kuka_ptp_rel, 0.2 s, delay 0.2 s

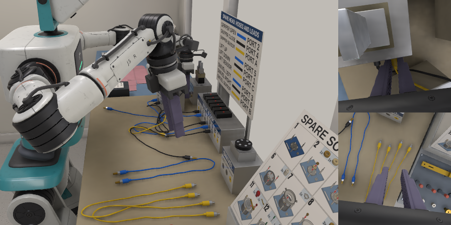R joints 117 75 -88 114 103 -102 27, 404 -349 1103, 20 5 -98, 25 -97 0, 27. L joints 83 44 -86 56 92 -85 12, 584 373 886, 1 -11 -99, 1 -99 11, 12. Torso joints 364. Base. Camera 270 -1067 1497, 14 89 -43, 99 -15 1

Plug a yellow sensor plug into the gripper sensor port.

R: PTP_REL {A1 -0.04, A2 -0.06, A3 -0.03, A4 -0.08, A5 -0.03, A6 0.02, A7 -0.02}
L: PTP_REL {A1 -0.10, A2 -0.51, A3 0.15, A4 -0.95, A5 -0.15, A6 0.42, A7 -0.52}
L: GRIP(0.1)
